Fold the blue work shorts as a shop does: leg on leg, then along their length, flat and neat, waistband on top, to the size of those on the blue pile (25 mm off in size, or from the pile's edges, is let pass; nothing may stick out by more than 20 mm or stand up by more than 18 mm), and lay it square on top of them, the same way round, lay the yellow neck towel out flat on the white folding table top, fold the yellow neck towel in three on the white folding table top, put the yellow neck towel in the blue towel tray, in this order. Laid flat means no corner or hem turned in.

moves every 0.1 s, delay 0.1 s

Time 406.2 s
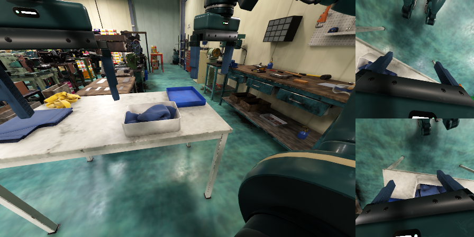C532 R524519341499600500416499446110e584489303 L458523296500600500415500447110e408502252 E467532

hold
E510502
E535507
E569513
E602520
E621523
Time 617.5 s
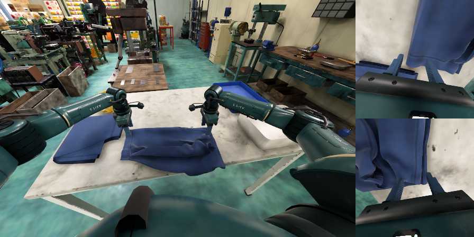C542 R538620360500600501483499599055e595565311 L437622358500600500515500401058e411553289 E485542

R499520500 L499518499
R499512501 L499511499
R500505500
R500505500500500500497 L500504500
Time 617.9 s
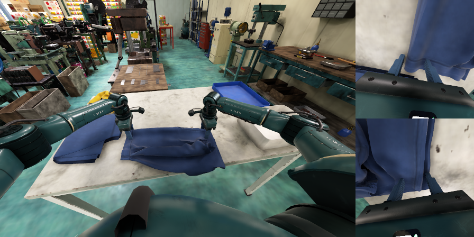C542 R538627361500600501483499599054e594567311 L437628358500600500515500401052e412556289 E485542

R500505500500500500509
hold
hold
hold
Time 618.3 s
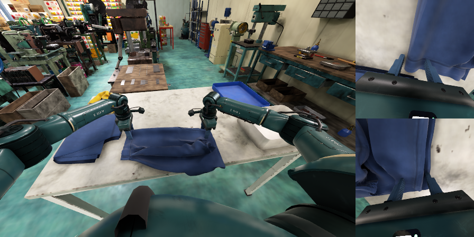C542 R538627361500600500483500599053e594567312 L437628358500600500515500401052e412556289 E485542

R500505500501501500494 L500504500500500500494
hold
R501504501
hold
R501504501501500500493 L500504501501499500494
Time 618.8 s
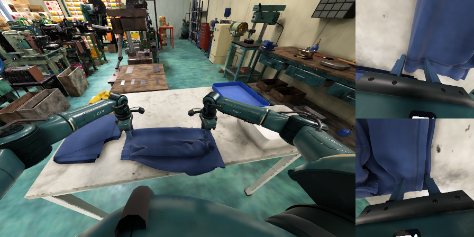C542 R538627361500600500484500599048e594567312 L437628358501600500515500401047e412557289 E485542

hold
hold
hold
R500504501501500500494 L500504501500500500493
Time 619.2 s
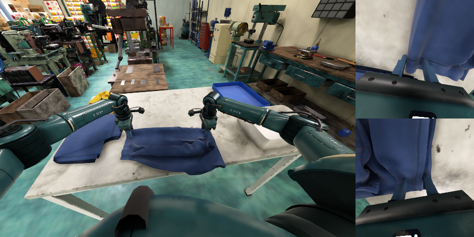C542 R538627361500600500483500599041e594567312 L437628358501600500516500401041e412557289 E485542

hold
hold
hold
R501504501500500500493 L500504501500500501493
hold
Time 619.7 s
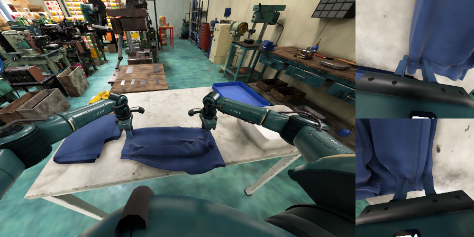C542 R538627361500600500483500599036e594567312 L437628358501600500516500401035e412557289 E485542

hold
L499504500501500500500
R501504501501500500494 L499504500501500500494
hold
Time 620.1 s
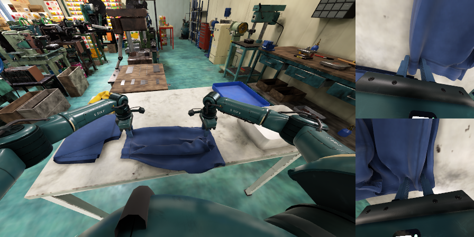C542 R538627361500600500483500599029e594567312 L437627358500600500516500401029e412556289 E485542

hold
L500504500
R501504501500500500493 L500504500500500500493
hold
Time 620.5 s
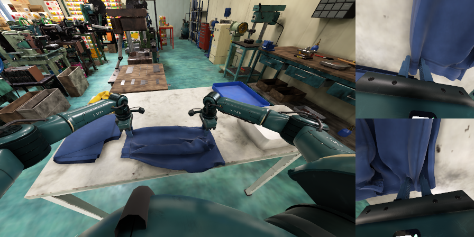C542 R538627361500600500483500599024e594567312 L437627358500600500516500401023e412556289 E485542

R500504501
hold
R500504501501501500493 L499504501500500500493
hold
R501504501
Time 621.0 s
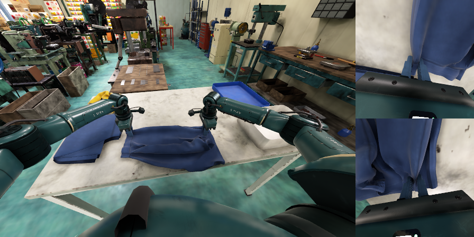C542 R538627361500600500483500599012e594567312 L437627358500600501516500401014e412556289 E485542

hold
R501504500500500500496 L500504500500500500493
hold
hold
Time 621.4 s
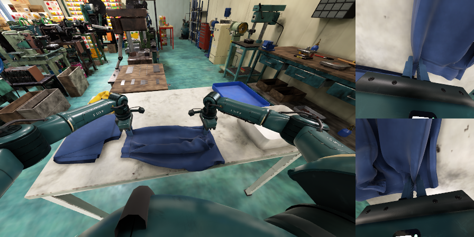C542 R538627361500600501484499599009e594567311 L437627358500600501516501401011e412556289 E485542

hold
R501504501500500500497
hold
hold
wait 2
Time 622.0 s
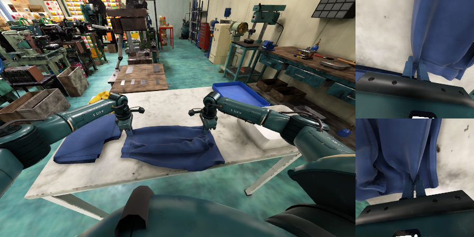C542 R538627361500600501484499599007e594567311 L437627358500600501516501401011e412556289 E485542

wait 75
R500504501
R500501501
R500497502
R500494502
R501493503
R501495505498500499500
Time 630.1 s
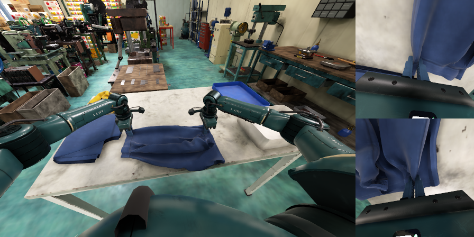C542 R538625361500600500484499599004e594567312 L437627358500600501516501401011e412556289 E485542

R500498506495500499500
R499499507494500499500
R499499507495500499505
R499500506497500499500
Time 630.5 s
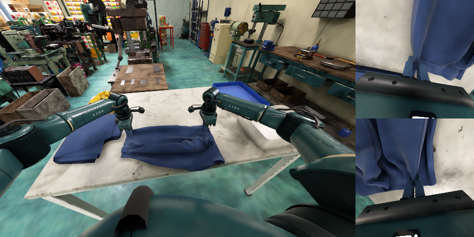C542 R538624363501600495484505599004e591566314 L437627358500600501516500401011e412556289 E485542

R499501505499500500511
R499500505
R498500506500500500511
R499501506
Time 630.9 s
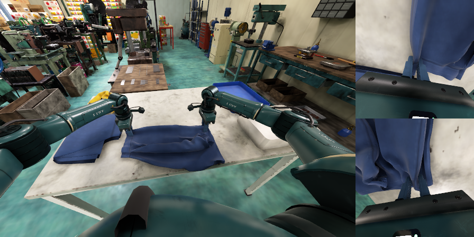C542 R538624365501600492484508598019e589566315 L437627358500600501516501401011e412556289 E485542

R500501505500500500510
R500501505
R500501505500500500510
R499501505
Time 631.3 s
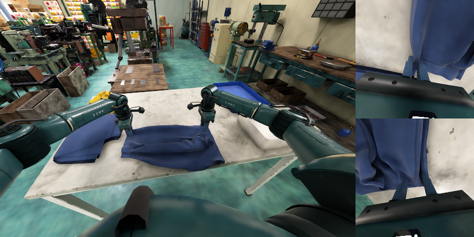C542 R537624367501600492484508598038e587566316 L437627358500600501516501401011e412556289 E485542

R499500504500500500511
R499500504
R500501504
R499504503
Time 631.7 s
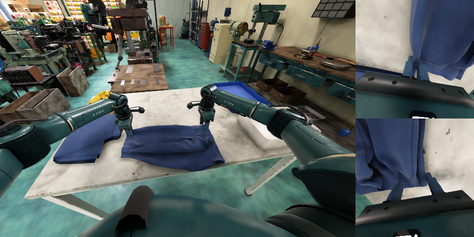C542 R537624369501600492484508598057e586566317 L437627358500600501516501401011e412556289 E485542

R500507502
R500508501
R500508501
R500508500
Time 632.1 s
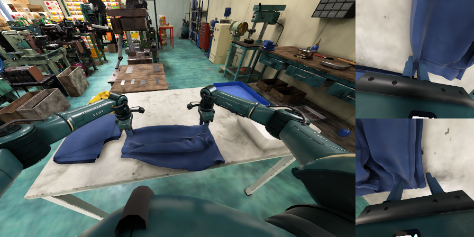C542 R537625370501600492484508598057e585566317 L437627358500600501516501401011e412556289 E485542

R500508500
hold
hold
R500504501500500500494
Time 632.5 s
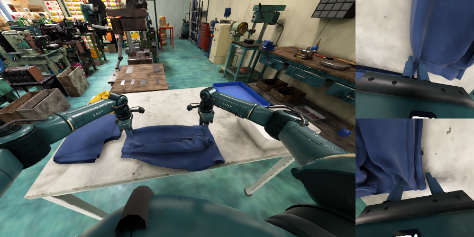C542 R537628370501600492484508598057e585567317 L437627358500600501516501401011e412556289 E485542

hold
hold
R500504500500500500497
hold
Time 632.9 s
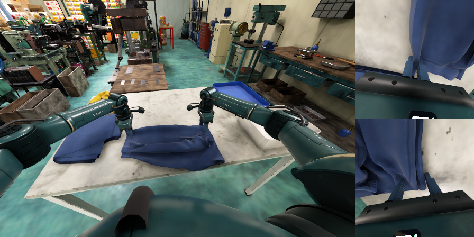C542 R537628370501600492484508598049e584567317 L437627358500600501516501401011e412556289 E485542

hold
R500503501500500500495
hold
R500504501
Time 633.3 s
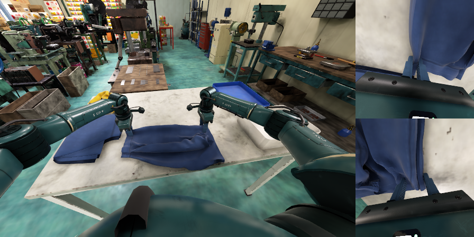C542 R537628370501600492484508598044e584567317 L437627358500600501516501401011e412556289 E485542

hold
R500504501500500500493
hold
hold
hold
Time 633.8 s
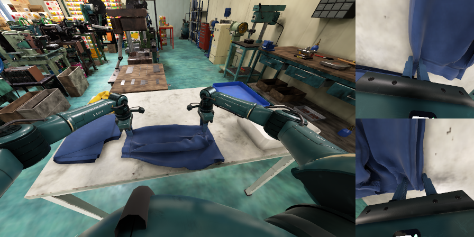C542 R537628370501600491484509598038e584567317 L437627358500600501516501401011e412556289 E485542

R500504501501500500492
hold
hold
hold
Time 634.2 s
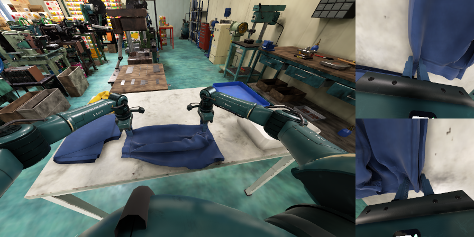C542 R537627370501600492484508598031e584567317 L437627358500600501516501401011e412556289 E485542

R500504500501500500493
hold
hold
hold
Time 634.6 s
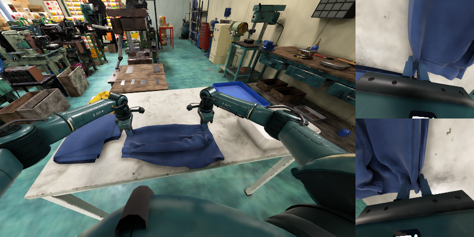C542 R537627370501600492483508598024e584567317 L437627358500600501516501401011e412556289 E485542

R501504501500500500493
hold
R501505501
hold
R500505501500500499493
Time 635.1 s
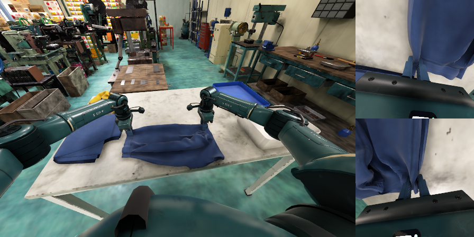C542 R537627370501600492483508598018e584567317 L437627358500600501516501401011e412556289 E485542

hold
R500505500500500500493
hold
hold
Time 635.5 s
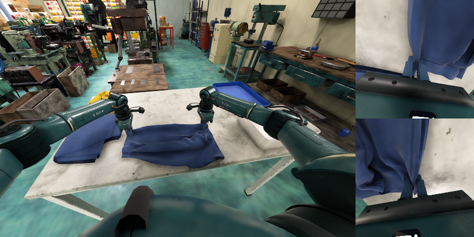C542 R537627370501600492483508598010e584567317 L437627358500600501516501401011e412556289 E485542

hold
R500506500500500500495
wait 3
R501492496503500500500 L500491497501500500500
R501478493505500500500 L500476493503500501500
R501467491506500501500 L501464490504500501500
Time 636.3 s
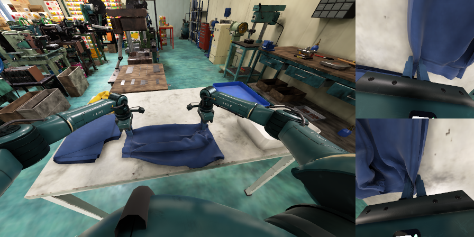C542 R537627370501600492483508598008e586566317 L437627358500600501516501401011e410556288 E485542

R501460491506501501500 L501460489504500500500
R502458491506500501500 L502459489503500500500
R502458491506500501500 L502459489503500501500
R502458491506500501490 L502458487504500501500
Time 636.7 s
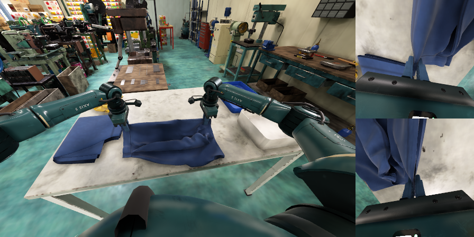C542 R537611365500600502483498599005e593561314 L438610353499600507515507401010e401548284 E485542

R502459489506500501500 L501459486505500501490
R502459487506500501500 L501459486505500501500
R503459486505500501500 L502460487504500501500
R503459486505500501500 L503460487504500500500
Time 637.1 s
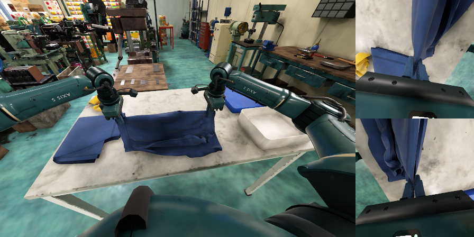C542 R538593361498599512483488598005e599555312 L439593347498599514515514402009e395540279 E485542

R502459487505500501500 L503461486504500500500
R501460487506500501500e508483497 L503460485505500501500
R502461486506500501500e509478496 L503461485505500501500e493479490
R502463486505500501500e508477496 L503462485505500501500
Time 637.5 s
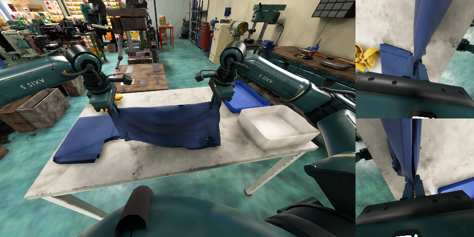C542 R539576355497598520484480597005e603549311 L440576342497598521515521403009e391532275 E485542

R502463487505500501500e508476496 L503462486505500501500
R502465488505500501500e506477494 L503465487505500501500
R502465489506500501500e507476493 L503466488505500501500
R502471490506500501500 L503472488504500501500
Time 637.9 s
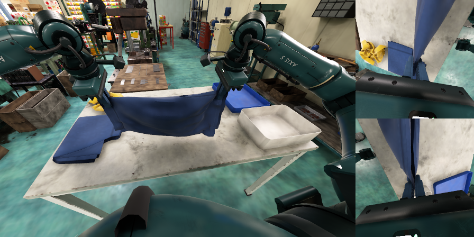C542 R540560350495596528484472595005e606538308 L441560336496596529515529405009e389524271 E485542

R501475492505500501500 L502475491504500500500
R501485496503500501500 L501485494503500500500
hold
hold
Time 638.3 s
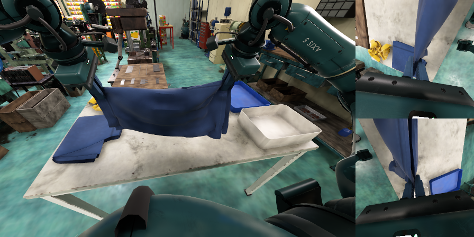C542 R541550346494594534484466593005e607533307 L442550332495594534515534407009e388520269 E485542

R500500500
hold
E503494
E514476
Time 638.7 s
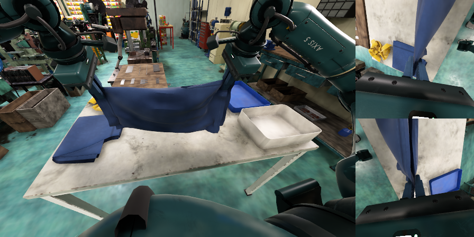C542 R541550346494594534484466593005e607533307 L442550332495594534515534407009e388519269 E485542

E525456
E530449
E523461
hold
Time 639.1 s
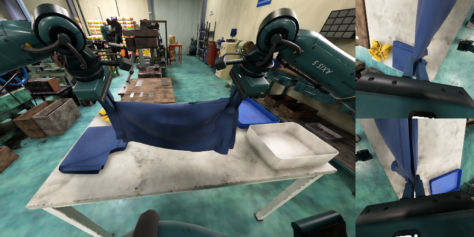C536 R547552343496594534490466593005e611535300 L448552334497594534509534407009e390522274 E488536

hold
hold
hold
hold
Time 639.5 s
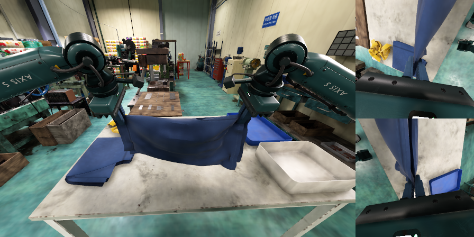C530 R554554339498594534496466594005e616537292 L455554337499594534503534406009e393524281 E492530

hold
hold
hold
hold
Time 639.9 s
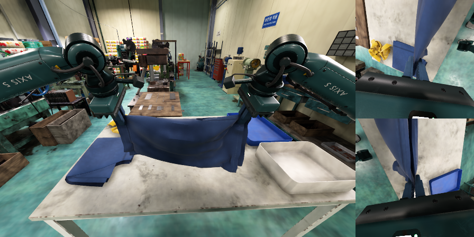C530 R554554339498594534496466594005e616537292 L455554337499594534503534406009e393524281 E492530

hold
hold
R501505487497500500500e505494493 L500504487496500500500
R501510474493500499500 L499509474492500500500
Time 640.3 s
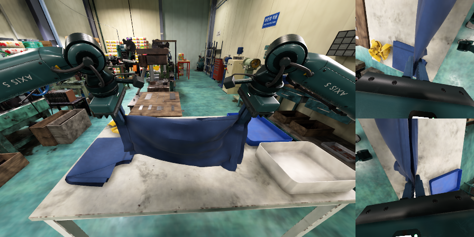C530 R554554339498594534496466594005e616537292 L455554337499594534503534406009e393524281 E492530

R501513465491500499500 L499513465491500500500
R501514463490500500500 L499515463490500500500
R502515465490500500500 L501517465490500500500
R502516467490500500500 L501518467490500500500
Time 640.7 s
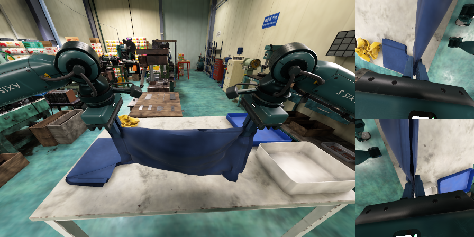C530 R555560327499597524495476597005e619538288 L455560324499597523503523403009e390526278 E492530

R501518472490500500500 L501518471490500499500
R501520477491500500500 L500519475491500499500
R501523479491500499500 L501521477491500500500
R501524480491500499500e505505493 L501523478491500500500
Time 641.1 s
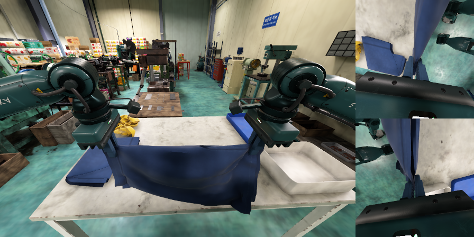C530 R555567315499599511495489599005e621540285 L455568312500599510503510401009e388530277 E492530

R500524482491500500500 L501524479491500500500e496509498
R500525484492500500500 L501526481492500499500
R500527485492500500500 L501528483492500499500
R500529487492500500500 L501530485492500500500
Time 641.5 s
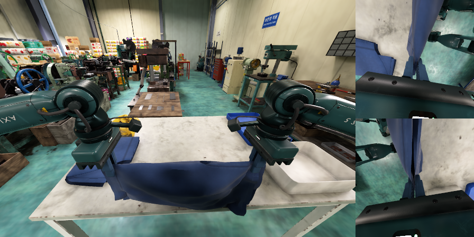C530 R556577307500600498495502600005e623542282 L456577303500600498503498400009e386533276 E492530

R501529490492500500500 L501529488492500500500
R501529493492500500500 L501529491492500500500
R501529497494500500500 L500529496495500500500
R500531499 L499531498497500500500
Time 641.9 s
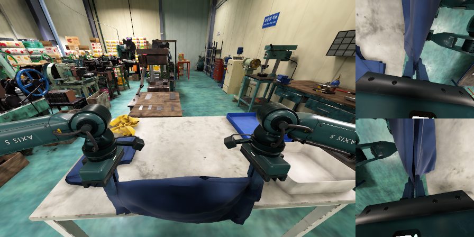C530 R556589303500599487495513599005e624546281 L456590298501599486504486401009e386540277 E492530

R500531500499500500500 L499532499
R501532499 L500533500499500500500e500513500
R501532500499500500500 L500533500499500500500
R500532500 L500532500
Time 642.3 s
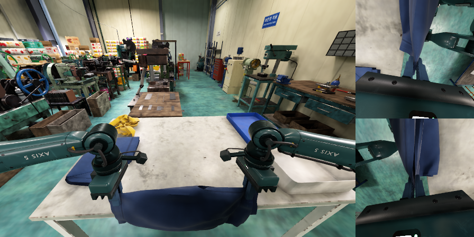C530 R556603302501599484495516599005e624550280 L456603297501599483504483402009e386546277 E492530

R499528500499500500500 L500528500499500499500
R500525500 L500524501
R500520504501500500500 L500520506501500500500
R500517509503500500500 L499516511504500501500
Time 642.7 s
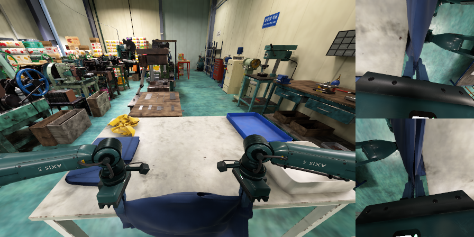C530 R556615302501598482495518598005e623554281 L456615297501598481503481402009e387552277 E492530

R500515516504500500500 L498514518505500500500
R499513521505500500500 L498512524505500500500
R499510525505500501500 L499509528505500500500
R500506527505500501500 L499507529505500500500
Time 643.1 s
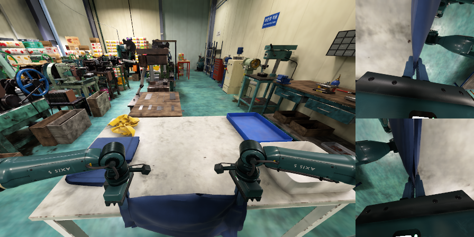C530 R556621308501599488495513599005e622556282 L455621304501599487504487401009e388555279 E492530

R499503528504500500500 L499504530504500500500
R498502529503500500500 L498503531503500500500
R498502531503500500500e490500513 L498502534503500500500e511497510
R499501533 L499503535
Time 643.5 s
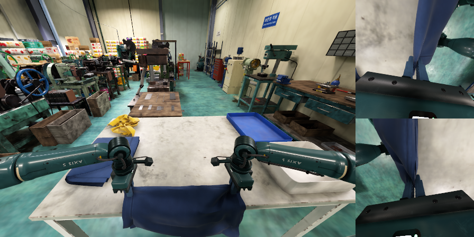C530 R555623318500600492495508600005e619558286 L455624315501600491503491400009e392556282 E492530

R500501535503500500500 L499502537502500500500
R499501537 L499501538502500500500
R498501537503500500500 L499500539503500500500
R498501536 L499501539503500500500
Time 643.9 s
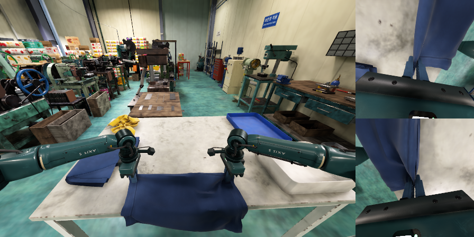C530 R555625334500600495495505600005e614559292 L454625332501600494504494400009e398556287 E492530

R498502536502500500500 L499502538
R498501536502500500500 L499501538502500501500
R499501534503500500500 L499500536503500501500
R499501533503500500500 L499499534503500500500
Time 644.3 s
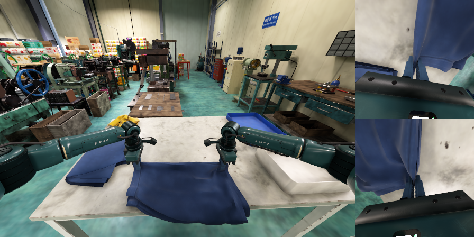C530 R554625347500600497495503600005e607560299 L454626346501600496504496400009e407557292 E492530

R499501529503500500500 L499500530503500500500
R499501525 L499501525
R500501515 L500501515
hold
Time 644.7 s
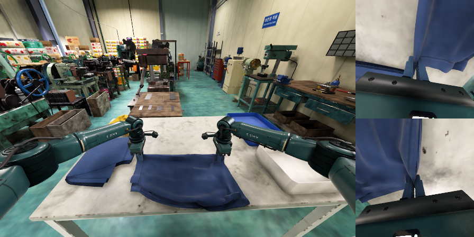C530 R554626361500600500495500600005e601561303 L453626360500600499504499400009e416557297 E492530

hold
hold
L499500500
E500507
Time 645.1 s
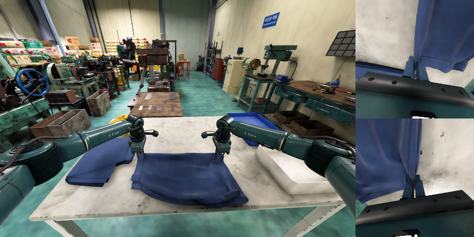C530 R554626362500600501495499600005e600561304 L453626362500600500503500400009e417557297 E492530

E500525
E500545
E500551
E500538
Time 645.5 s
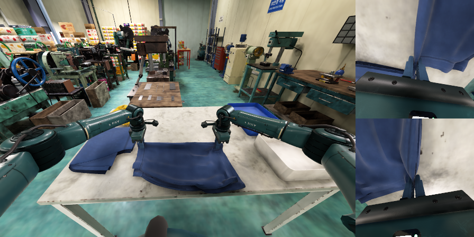C534 R554624363500600501495499600005e600560304 L453624362500600500503500400009e417555298 E492534

hold
hold
hold
hold
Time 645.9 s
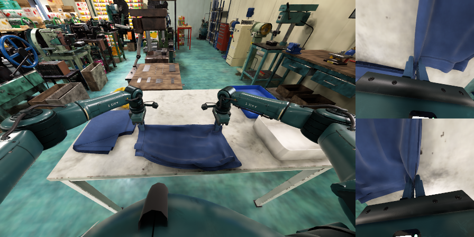C542 R554622364500600501495499600005e600557306 L453622363500600500503500400009e417553299 E492542

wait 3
R501500500 L501500500 B501501500
R502500499 L502500499 B502502500
R503500498 L503500498 B503503500
R504500497 L504500497 B504503500
R506500496 L506500496 B505505500
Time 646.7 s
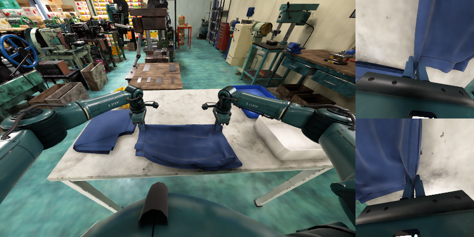C542 R554622363500600501495499600005e601557305 L454622363500600500503500400009e417553299 E492542

R507500496 L507500495 B506506499
R507500495 L507500494 B507507499
R508500494 L508500493 B508508500
R510500493 L510500493 B508509500
